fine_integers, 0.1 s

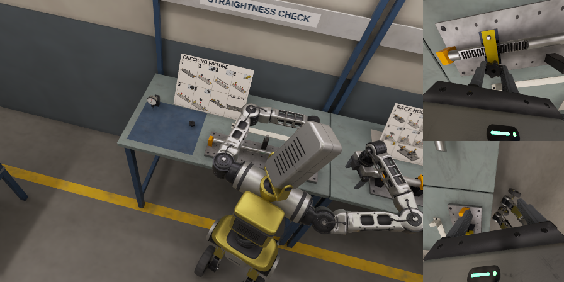R 370 -282 200, 0 0 -100, -80 -60 0, 100. L 445 -20 107, 0 0 -100, 8 100 0, 33. Base. Camera -634 -30 1348, 56 26 -79, 52 -85 8
36978,-28243,20010,-28093,14059,51,9967,44453,-2007,10713,-1298,-31361,-44,3279,0,0,0

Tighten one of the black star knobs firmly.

37013,-28248,19991,-28096,14061,55,9967,44547,-1973,10724,-7924,-30378,-52,2911,-5,-1,0
